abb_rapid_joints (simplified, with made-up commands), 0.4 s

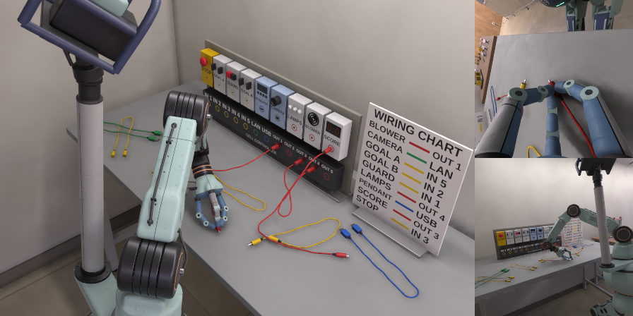R joints -50 50 89 155 -87 169, 272 245 18, -18 -77 -61, 12 60 -79, 5, tips 0 -8 143, 12 3 145, -11 3 144. Torso joints 230. Base. Camera -272 -687 1044, 45 67 -59, 83 -56 -1
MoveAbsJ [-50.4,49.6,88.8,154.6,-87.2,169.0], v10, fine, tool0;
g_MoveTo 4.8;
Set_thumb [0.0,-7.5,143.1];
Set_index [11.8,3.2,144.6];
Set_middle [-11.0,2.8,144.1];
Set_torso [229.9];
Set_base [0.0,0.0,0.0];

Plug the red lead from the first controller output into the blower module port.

MoveAbsJ [-52.2,42.3,93.2,151.1,-86.6,166.1], v150, fine, tool0;
g_MoveTo 0.0;
Set_thumb [0.0,-5.4,142.0];
Set_index [-0.3,0.5,138.7];
Set_middle [0.8,0.9,138.4];
